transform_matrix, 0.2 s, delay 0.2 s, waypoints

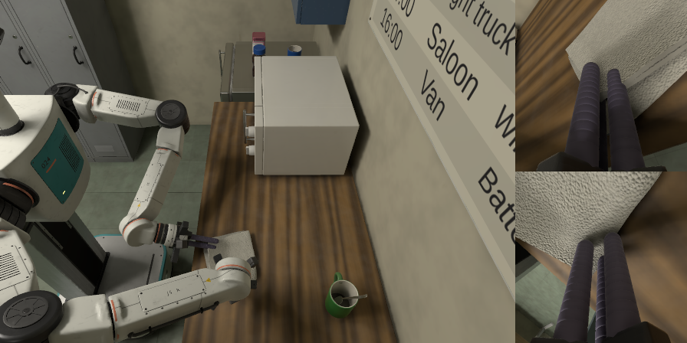R 632 -293 880, -16 32 -93, 98 -2 -18, 15. L 590 -161 897, 91 2 -40, -18 -87 -45, 11. Camera 725 -676 1842, 1 66 -75, 100 -1 0
right matrix: 0.080 0.983 -0.162 0.632 0.948 -0.024 0.318 -0.293 0.309 -0.179 -0.934 0.880; gripper: 0.015
left matrix: 0.364 -0.177 0.914 0.590 -0.486 -0.874 0.025 -0.161 0.794 -0.453 -0.404 0.897; gripper: 0.011

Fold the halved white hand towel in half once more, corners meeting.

right matrix: 0.078 0.983 -0.165 0.631 0.949 -0.022 0.313 -0.293 0.304 -0.181 -0.935 0.878
left matrix: 0.373 -0.178 0.911 0.581 -0.491 -0.871 0.031 -0.163 0.787 -0.459 -0.412 0.898; gripper: 0.005
